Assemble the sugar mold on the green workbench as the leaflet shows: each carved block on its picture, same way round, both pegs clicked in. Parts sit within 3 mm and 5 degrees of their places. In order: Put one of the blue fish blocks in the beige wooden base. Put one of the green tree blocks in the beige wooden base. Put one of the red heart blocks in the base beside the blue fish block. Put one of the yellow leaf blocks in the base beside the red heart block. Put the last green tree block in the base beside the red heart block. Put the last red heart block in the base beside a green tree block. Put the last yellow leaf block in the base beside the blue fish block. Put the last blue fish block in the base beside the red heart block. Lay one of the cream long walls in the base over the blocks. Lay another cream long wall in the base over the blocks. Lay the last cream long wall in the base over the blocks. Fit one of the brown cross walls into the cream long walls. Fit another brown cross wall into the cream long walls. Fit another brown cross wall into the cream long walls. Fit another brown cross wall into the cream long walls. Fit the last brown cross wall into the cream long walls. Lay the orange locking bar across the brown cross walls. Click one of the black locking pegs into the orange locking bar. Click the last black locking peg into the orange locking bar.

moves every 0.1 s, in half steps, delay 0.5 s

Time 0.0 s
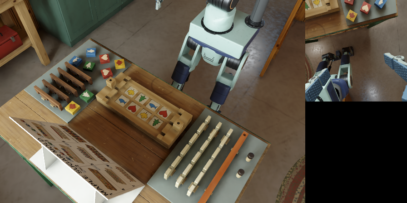C555 R489680505499600500419499558138e572580509

hold
B502498500
B506492499
B511485498
B516477497
B520472496
B522469496
B523468496
B523469496
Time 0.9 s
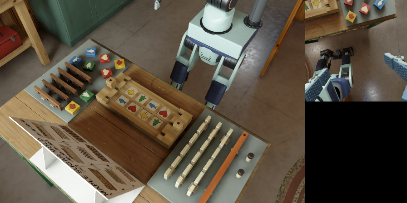C555 R487680505499600500419499558138e570580509

B521472496
B517477497
B512483497
B507490498
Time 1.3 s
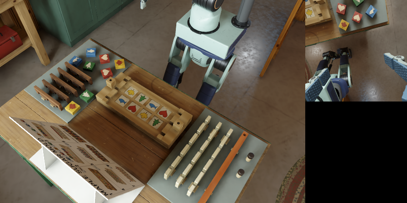C555 R471680506499600500419499559138e556580509

hold
hold
hold
hold
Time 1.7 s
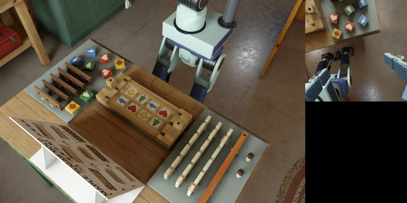C555 R456680507499600500420499560138e540580509

hold
hold
R494498500502500500500
R480498495504500502500
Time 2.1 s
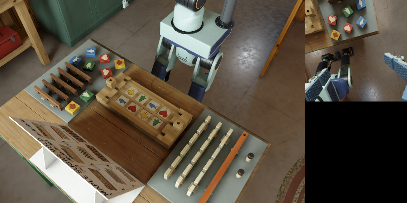C555 R455680507499600500420499560138e537580509

R466498491508498504500
R452498486512496504500
R441504482512496504500
R431514474512494504500e442508448
R423526468512492504500e429514452
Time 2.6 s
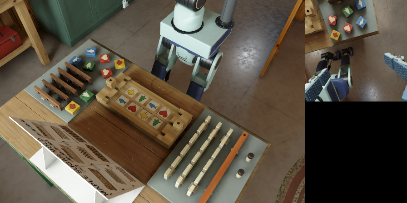C555 R454680507499600501420499560138e537580509

R415540461510492502500e417522455
R416556451506490500500e409530459
R420570449502490500500e407534471
R428578448496492500500e408540483
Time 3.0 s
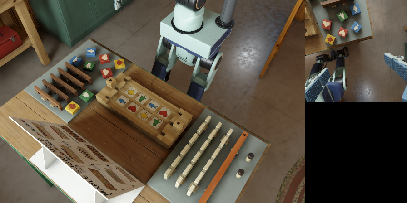C555 R444680504496600508419492558138e529580500

R438584450492494498500e414544495
R446586450488494496500e418546505
R455578453486496498500e430544512
R463566459486498500500e443538516
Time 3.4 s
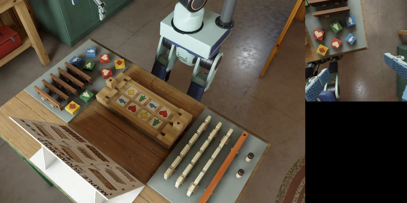C555 R427688496495599515416488552138e511585490

R473552467486500500500e455532517
R481538475488500500500e468524515
R490524486e482514511
R496508494e494504506
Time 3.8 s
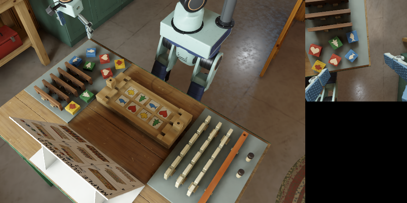C555 R413707484498599511413493548138e490595487

R500500498498500500500e500500502
R500498500498500500500
hold
R500500500500500500460
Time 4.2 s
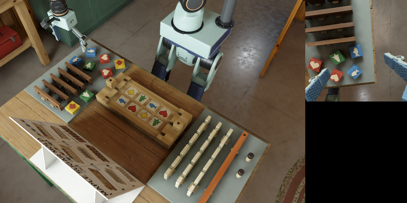C555 R406719477500600502412500548138e479603490

R500508500500500502460
R500520502500500502460
R500530502500500500460
R498538502500500502460
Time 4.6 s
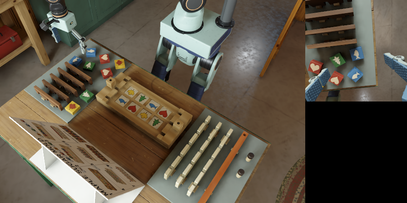C555 R406720476500600500412500548138e479604491

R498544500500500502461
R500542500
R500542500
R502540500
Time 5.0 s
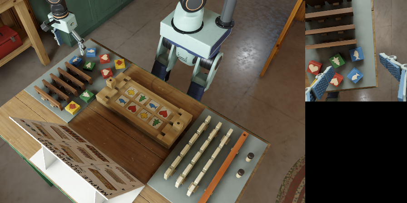C555 R406722476499600500412500548114e478604491

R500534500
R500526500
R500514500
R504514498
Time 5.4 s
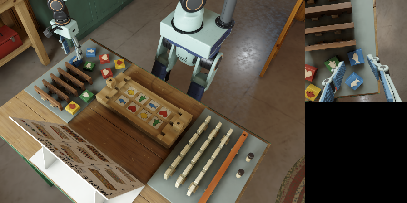C555 R405731476499600500412499548060e475608490

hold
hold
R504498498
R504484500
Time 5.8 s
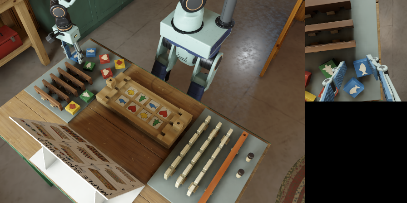C555 R405737477498600500412498548060e472611490

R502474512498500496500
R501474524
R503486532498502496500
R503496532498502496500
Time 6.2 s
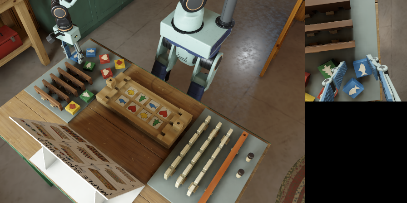C555 R405738477497600501412497548060e472611489

R501498520
hold
R500500500
hold
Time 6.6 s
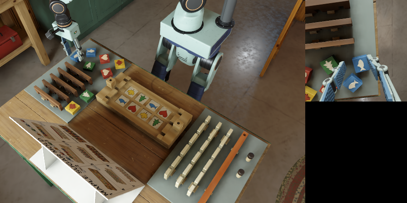C555 R406733479499600500412499548060e474608491

R500502502
R498510502
R496520502502498502500
R496528502
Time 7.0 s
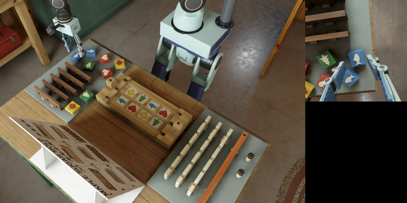C555 R406733484501600499413501549060e474608494

R500530500
R500520500
hold
hold
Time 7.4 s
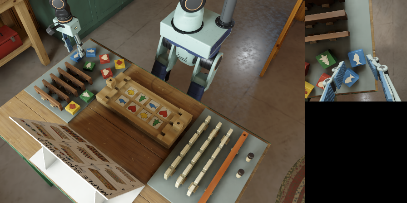C555 R406734484501600499413501549060e473609494

hold
R500500500500500500477
hold
hold
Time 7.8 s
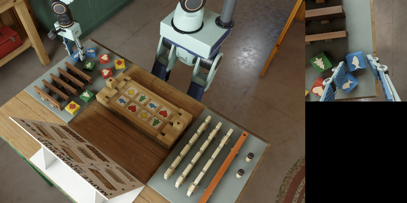C555 R406739484500600500412500548060e471611493

hold
hold
hold
R500494500500500500492
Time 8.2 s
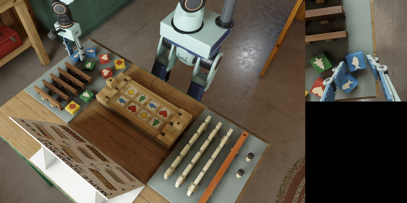C555 R406739484500600500412500548059e471611493

R500484500
R502468498500502500500
R504454496500504500500
R519446481500514500500
R539450455500532500500
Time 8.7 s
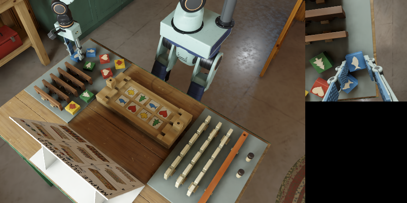C555 R406739484500600500412500548045e471611493

R556458436500546500500
R564466430502550498500
R564472430500552498500
R564476428500552498500
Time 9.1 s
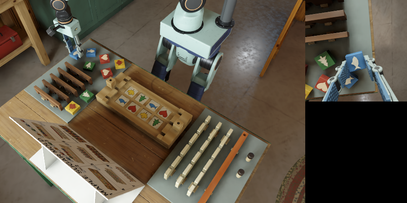C555 R406733484500600500413500549045e474608493

R566478426500552498500
R566480426500554500500
R566484426500554500500
R566486426500554498500
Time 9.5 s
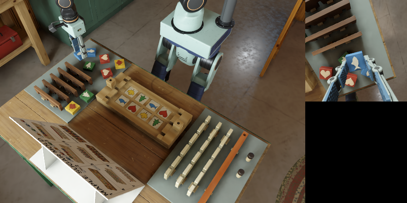C555 R417723471499600500432499573045e485599486

R566490426500554498500
R568494424500556500500
R566498424500554500500
R568502424500554500500
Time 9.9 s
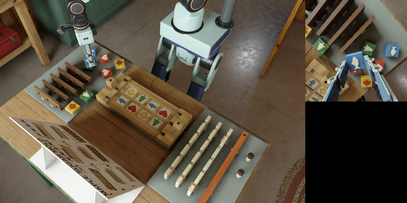C555 R432718455499600500466500594045e497593478

R566512428500554500500
R564522428498554500500
R554536440498544500500
R539548457500532500500
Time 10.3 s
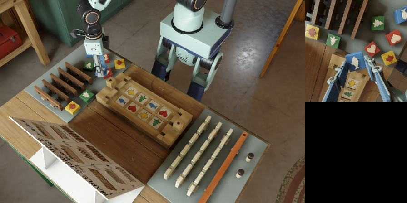C555 R445716441499600500502500600045e507591472

R521550477500518500500
R506542490498508500500
R502526498
hold
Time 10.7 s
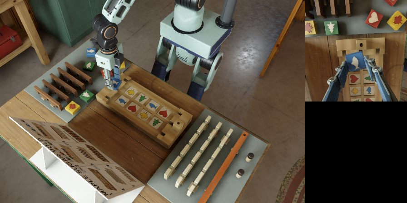C555 R460718425499600500542500591045e514592464

R500502500
hold
hold
R502508496
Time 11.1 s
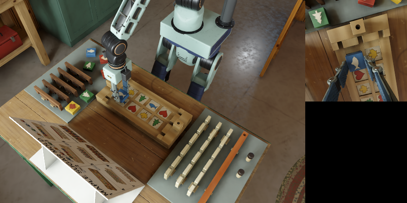C555 R467729416499600500560500580045e514596456

R502516494
R500516494
R500512498
R500508500
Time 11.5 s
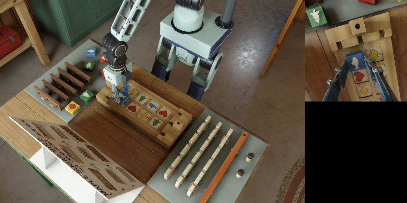C555 R467730416499600500560501580045e513596456

R500506500
R500504500
hold
hold
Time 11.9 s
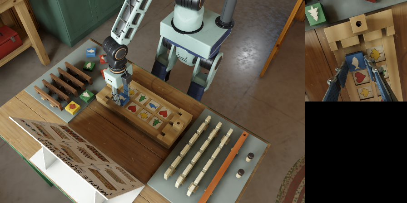C555 R467733415499600500560500580045e512598454

R500502500502500500515
hold
R500502500500500500500
hold
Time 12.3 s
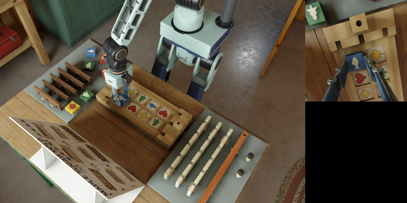C555 R467734415499600500560501580045e512598453

R500494500
R500482500
R498466504
R494452510500498500500
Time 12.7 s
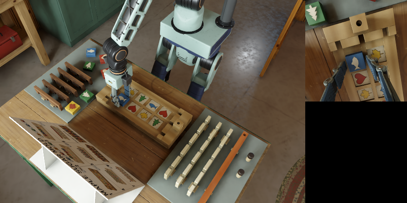C555 R467734415499600500560500580060e512599453

R479448527500494500500
R456456553500490500500
R440472572500486498500
R433484580500484498500
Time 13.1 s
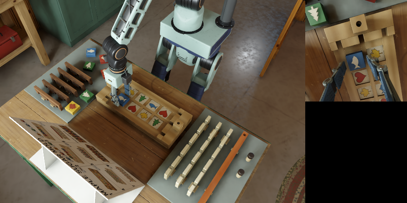C555 R467732415499600500560501580060e513598454

R433496580500484500500
R433502582502484500500
R433508582502484500500
R431514582500482500500
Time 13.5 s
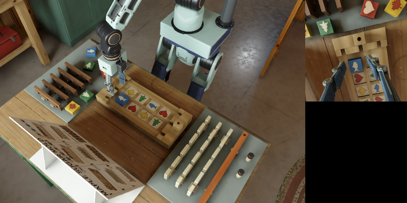C555 R460722424499600500555501583060e514593462

R433520582500482500500
R435524580500484500500
R440526574500486502500
R450528562500488502500
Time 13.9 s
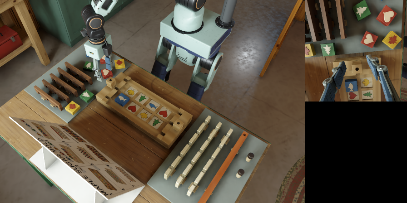C555 R446721441499600500544500590060e506592469

R463528545502492502500
R475528529502494502500
R487522516
R496510506
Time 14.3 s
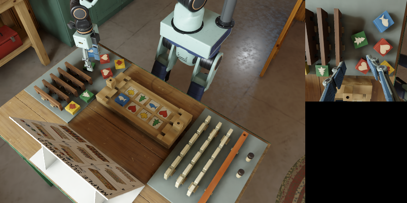C555 R433725457500600499533500594060e495596474

R500502500500500500500
hold
hold
R500514496
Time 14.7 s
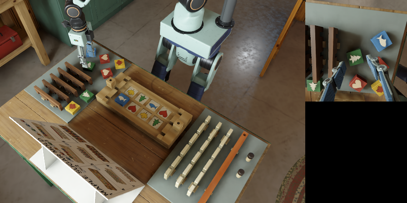C555 R424731468500600500526500597060e487600477

R500528492
R500534494
R500528498
R500518502
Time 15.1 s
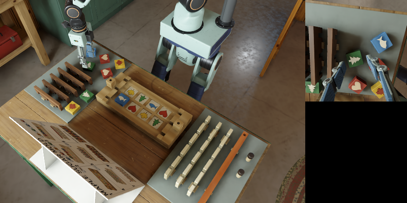C555 R423732469500600500526500597060e486601477

hold
hold
hold
R500500500500498500477
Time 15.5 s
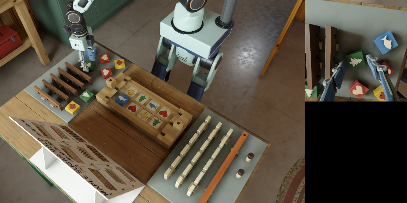C555 R423738467500600500526500597060e483603476

hold
hold
hold
hold
hold
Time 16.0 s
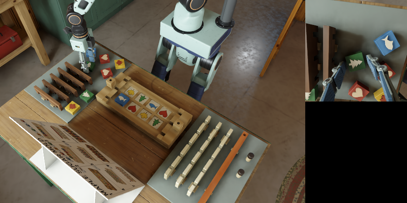C555 R423739468500600500526500597060e482605476

R500494500
R500482500
R504466496500498500500
R510452490500492500500
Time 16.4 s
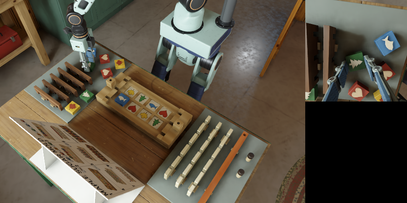C555 R423739468500600500525500597045e482605476

R525444477500476500500
R543440455500456500500
R556448442502444500500
R562462436502438498500
